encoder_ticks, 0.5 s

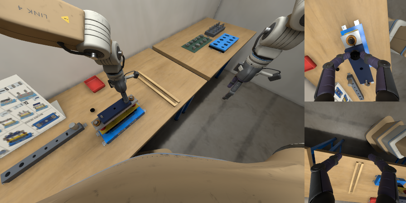R joints 136 58 -130 117 -80 20 8, 330 -400 235, 0 0 -100, -71 71 0, 68, tips 0 -43 146, 0 42 147. L joints 123 -6 -133 92 -43 31 -154, 397 77 186, 0 0 -100, -95 -32 0, 21, tips 0 19 145, 0 -18 146. Torso joints 540. Base. Head -9 56. Camera 90 -13 597, 54 -8 -83, -15 -99 0
3594,2709,567,3380,1142,2270,2135,68,0,-43,146,0,42,147,3450,1984,539,3089,1555,2399,299,21,0,19,145,0,-18,146,540,0,0,2048,1949,2689

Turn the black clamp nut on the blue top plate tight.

3594,2709,567,3379,1142,2270,2134,67,0,-43,146,0,42,147,3448,1984,539,3085,1554,2403,299,35,0,27,145,0,-26,146,540,0,0,2048,1948,2689
